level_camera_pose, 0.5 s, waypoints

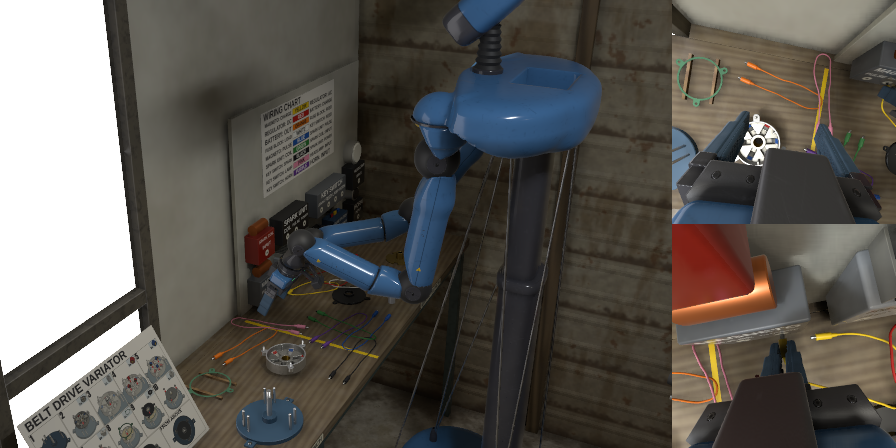R -162 1198 2157, -44 87 22, 44 0 90, 10. L -171 1086 1881, -38 91 19, 44 0 90, 94. Base. Camera 1256, 0 41 91, 100 -1 0
R460799789456587522544500590010 L457772720462591519544500590094 B500500500

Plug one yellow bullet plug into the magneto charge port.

R459799790455587522544500590000
